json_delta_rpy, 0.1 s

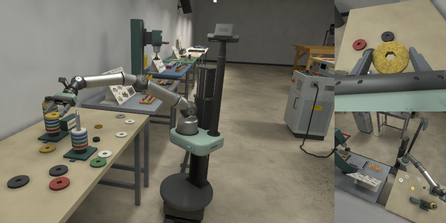R 856 -125 212, 75 45 -49, 51 -86 0, 75. Base. Camera 1170 996 601, -65 -69 -33, -74 67 3

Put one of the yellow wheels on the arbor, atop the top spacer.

{"arm": {"position": {"x": -13.1, "y": 5.1, "z": 17.0}, "rotation": {"roll": 0.0, "pitch": 0.0, "yaw": 0.8}, "grip": 0.59}}
